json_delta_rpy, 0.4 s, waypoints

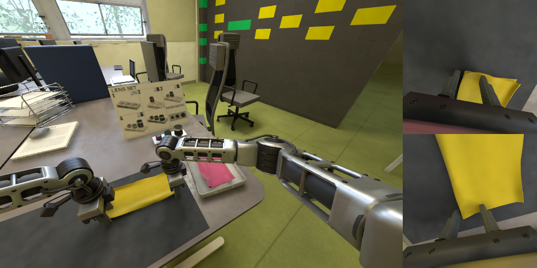R 453 -19 16, 1 0 -100, 99 12 1, 42. L 421 209 17, 0 0 -100, 99 13 0, 42. Base. Camera 124 -25 497, 78 -23 -58, -28 -96 0

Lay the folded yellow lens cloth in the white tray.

{"right": {"position": {"x": 3.6, "y": 0.5, "z": -4.4}, "rotation": {"roll": 0.0, "pitch": 0.6, "yaw": 0.3}, "grip": 0.31}, "left": {"position": {"x": 3.8, "y": 0.6, "z": -3.4}, "rotation": {"roll": -0.4, "pitch": 0.2, "yaw": -0.1}, "grip": 0.32}, "base": {"forward": 0.0, "left": 0.0, "turn_left": -0.1}}
